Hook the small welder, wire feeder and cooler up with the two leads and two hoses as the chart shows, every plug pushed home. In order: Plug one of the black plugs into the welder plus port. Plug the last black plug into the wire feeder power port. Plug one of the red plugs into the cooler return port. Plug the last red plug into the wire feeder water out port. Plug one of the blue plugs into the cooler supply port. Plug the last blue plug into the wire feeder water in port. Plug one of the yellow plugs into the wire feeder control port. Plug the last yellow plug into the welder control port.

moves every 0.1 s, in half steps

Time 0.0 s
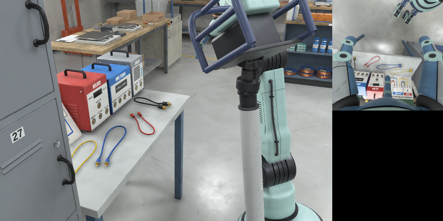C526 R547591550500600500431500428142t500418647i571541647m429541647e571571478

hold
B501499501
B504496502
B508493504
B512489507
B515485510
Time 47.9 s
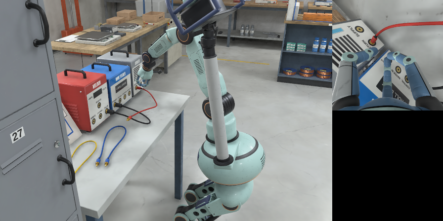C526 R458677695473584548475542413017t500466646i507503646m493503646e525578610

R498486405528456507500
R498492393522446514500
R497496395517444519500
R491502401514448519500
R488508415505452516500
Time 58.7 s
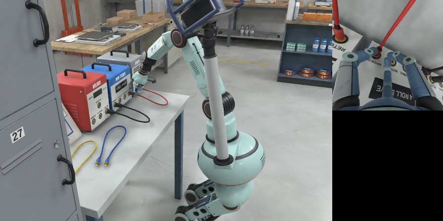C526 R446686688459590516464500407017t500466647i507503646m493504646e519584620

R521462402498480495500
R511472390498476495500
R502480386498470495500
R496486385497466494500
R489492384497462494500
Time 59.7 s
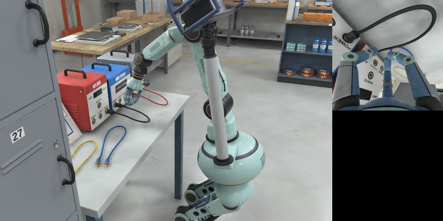C526 R444678628466594491525500403017t500466647i507503646m493504646e530574598

R470504389498454495500
R469504391498452495500
R469506391497454496500
R468508393497454496500
R468510390499454497500
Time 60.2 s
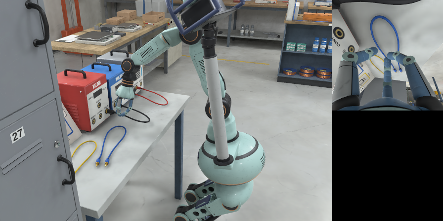C526 R436680598477595479563498422017t500466647i507503646m493504646e524576596

R468510390498454499500
R467512387498456499500
R468514390500458500500
R468516390500460500500
R469516391499462502500
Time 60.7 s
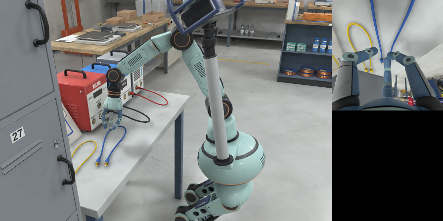C526 R428683568488596473588498453017t500466647i507503646m493504646e511581590

R471520392499464502500
R475524397497468501500
R477528409497474501500
R480530429499480502500
R486532451500486500500
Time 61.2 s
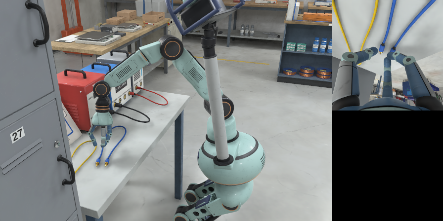C526 R422690543496596471598498479017t500466647i507503646m493504646e499590581

R493530468498492499500
R496520486
hold
R502500501500500500500
hold
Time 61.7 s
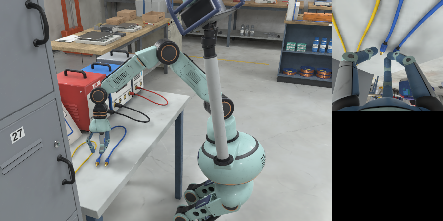C526 R421694539498595470598497483017t500466647i507503646m493504646e496593579

R499504497501498498500
R499522493499490493500
R500542488498482487500
R499546490500486488500
R498540495499494493500
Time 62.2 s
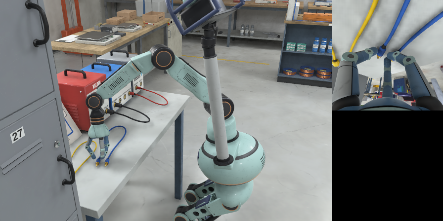C526 R421701537507595471599490492017t500466647i507503646m493504646e489599577

R501520498
R500506500
hold
Rt500501500
Rt500505500i497499500m503498500
R500504500
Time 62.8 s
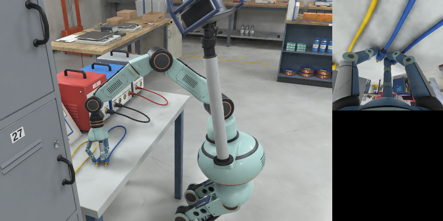C526 R421704537508595470599489492016t500467647i507503646m493504646e488600576

R500506500t500505500
Rt500505500
hold
Rt500501500
Rt500512495i482491488m518491488
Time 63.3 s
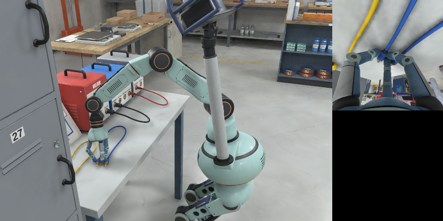C526 R420704537507595470599490492013t500472647i506503647m493503647e488601576

Rt500525488i469483473m531483473
R502500501t500532482i463480460m538480460
R501480503500500500500i463480461m537480461
R498456508499502502500t500528485i465481465m535482465
R493430521498506508500t500522490i471484474m529485474
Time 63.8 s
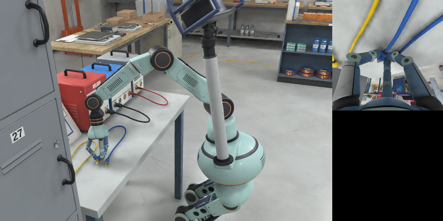C526 R421700537507595470599490492007t500475645i505501646m495501646e490599577

R487410536498510512500t500521491i472485476m528485476
R488398550498514515500
R488396562498518515500
R492400571498520515500
R495404578498520515500
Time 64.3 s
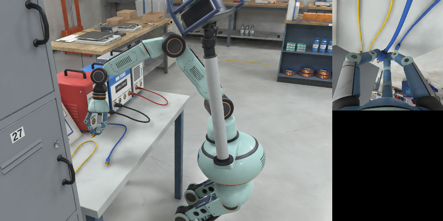C526 R417673552490594468597503478008t500474645i505501646m495501646e504585585

R502412582499522513500
R507416589499526513500
R513424595500526512500t500524488i468483471m531484471
R518430599501528510500t500527486i466482466m534482466
R522440600500530509500t500530483i463480461m537481461
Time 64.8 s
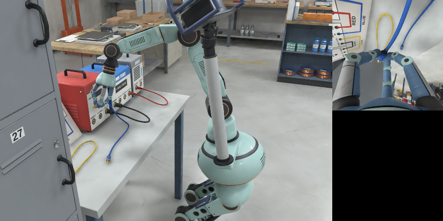C526 R419651577471591472588514456008t500475645i505501646m495501646e522576592

R525446603501530507500
R530452606503532506500m536481462
R531458609503534506500t500529484
R534466611502534505500
R538472613503536504500
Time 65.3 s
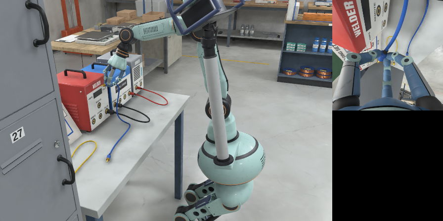C526 R427639606457589483570520431007t500475645i505502646m495501646e536571594

R539478611503536502500
R540484612502536501500
R540490612503536499500
R542496613503538499500
R543502611501538498500
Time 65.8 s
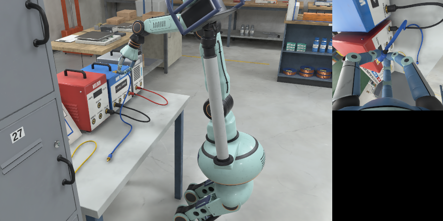C526 R438634637453588499542522412007t500475645i504502646m495501646e541570593

R543506611501536498500
R544512614499536497500
R544516614499534497500
R545518612499534497500
R543522611499534497500
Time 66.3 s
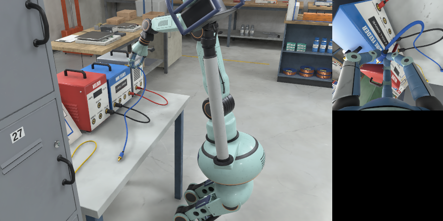C526 R450637668456589512512519403007t500475645i504502646m495501646e537572598

R543528611497532496500
R542536609497530496500
R543542607496530495500
R544546605495528497500
R542556601495526497500
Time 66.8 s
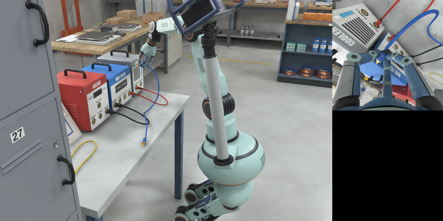C526 R462647697463591519485514402007t500475645i504502646m495501646e530577612

R539564598495524497500
R538572592493522496500
R536580587493518496500
R530592577490516497500i464480462
R522600563489514496500
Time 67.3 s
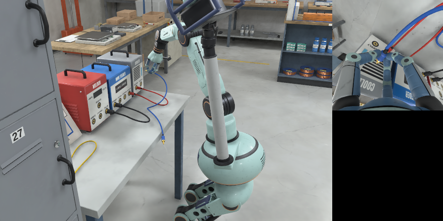C526 R472668722469593518467507406007t500475645i504501646m495501646e525588633

R508602543489510496500
R495594525490506497500
R494558510
R497518501498500499500t500524489i469483470m532483470
Rt500520491i472485476m529486476
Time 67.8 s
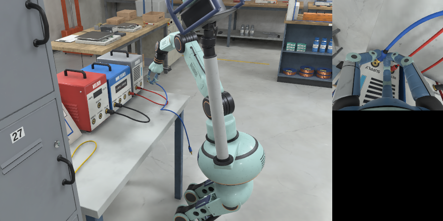C526 R473686728472595512462501407007t500475645i504501646m495501646e522599644

hold
R500500500
R491512504
R475530509
R464534512500498500500
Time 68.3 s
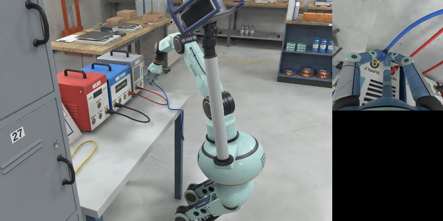C526 R470689729472595512462501407007t500475645i504502646m495501646e520601646

R465522513
R478508511500500500500
R491502504
Rt500523489i469483471m532484471
Rt500516492i469486473m532487473
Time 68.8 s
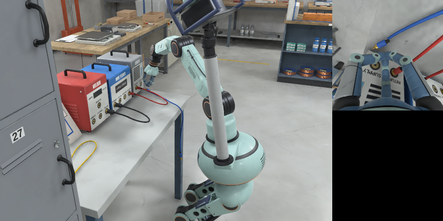C526 R465692731473595511463500407002t500486641i505496645m495496645e518606649

Rt500513494i468488473m532489473
Rt500493506i499506502m501506502
hold
Rt500496504m502506501
Rt500502502
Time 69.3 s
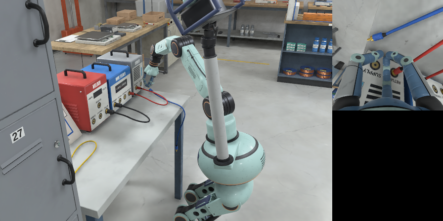C526 R465692731472595511463500407006t500480646i506501648m493501648e518606649

Rt500505500i497501499
Rt500505500
Rt500506500
Rt500505500
Rt500505500
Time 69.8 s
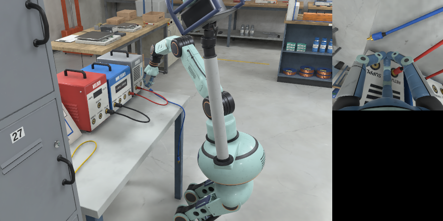C526 R465692731472595511463500407001t500488647i506502648m493502648e518606649

Rt500506500
Rt500506500
Rt500505498i494497497m506498497
Rt500516490i478488484m522488484
Rt500526481i466481469m534481469
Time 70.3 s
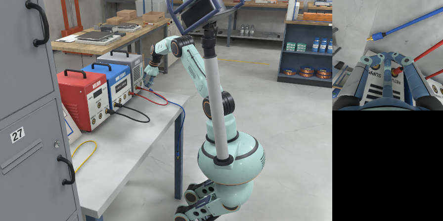C526 R465692731472595511463500407000t500493647i506503648m494503648e518606649

Rt500531475i461478458m539478458
Rt500530476m538478459
Ri462478459
Rt500529477
hold
